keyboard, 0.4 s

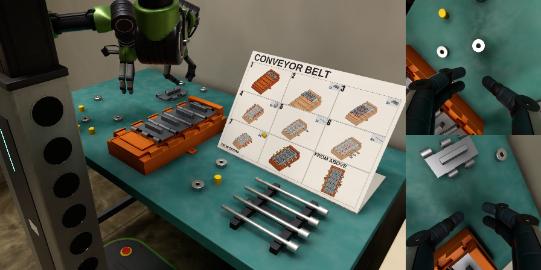R -72 424 1146, 21 93 29, 90 -30 32, 26, tips 0 -22 145, 12 21 147, -12 21 147. L -247 421 1051, -7 98 -18, 0 18 98, 24, tips 0 22 146, 12 -20 147, -12 -20 146. Base. Camera 1379, 0 50 87, 100 0 0

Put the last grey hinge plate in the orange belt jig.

R> a26 f11 w69 k5 e35 j10 z2 thumb 0 -1 0 index 0 1 0 middle 0 2 0 L> a3 f1 w5 q1 x1
